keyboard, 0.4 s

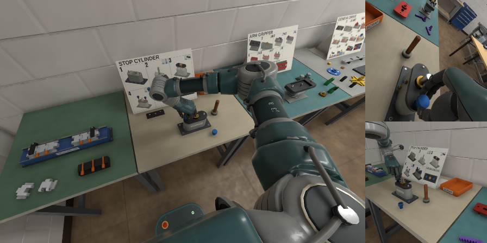R 17 551 421, 0 100 0, 100 0 9, 18, tips 14 30 124, 24 64 125, 7 63 125, -10 43 56, -22 42 51. Base. Head -20 55. Camera 671, 0 82 57, 100 0 0

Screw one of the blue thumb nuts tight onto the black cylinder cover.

> e1 x15 thumb 2 0 0 middle -1 -1 -1
